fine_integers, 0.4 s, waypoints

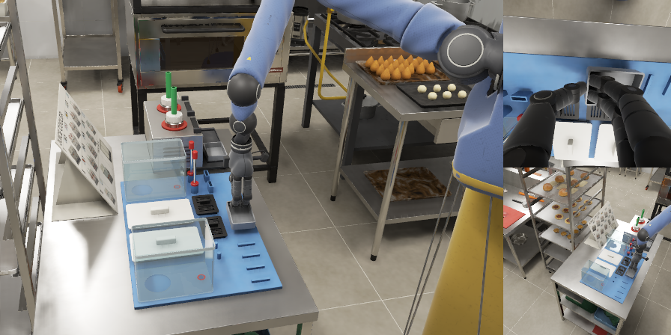R 357 -735 70, 0 -1 -100, 70 72 -1, 0, tips 0 -10 176, 15 10 177, -15 8 178. Base. Camera 1535 -42 1000, -75 -42 -51, -51 86 6
35697,-73532,6980,11803,29060,-212,0,0,-1026,17562,1517,952,17735,-1517,839,17810,0,0,0

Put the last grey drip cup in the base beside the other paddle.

30361,-78856,11027,11791,29009,62,0,0,1118,16391,1517,-732,16924,-1517,-1071,16905,-1,4,3
